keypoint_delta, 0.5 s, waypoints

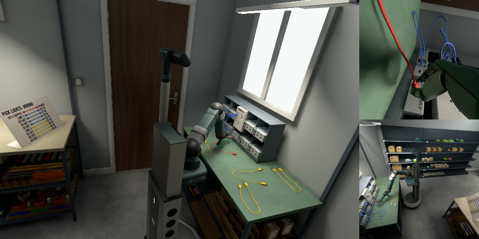R 545 850 1589, 81 51 28, -21 -20 96, 4, tips 17 33 124, 16 59 125, 7 45 62. Base. Camera 918, 4 41 91, 100 -10 0

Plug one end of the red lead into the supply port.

R517485523492517474492530466t500511497i502488496m500500500 B500500500
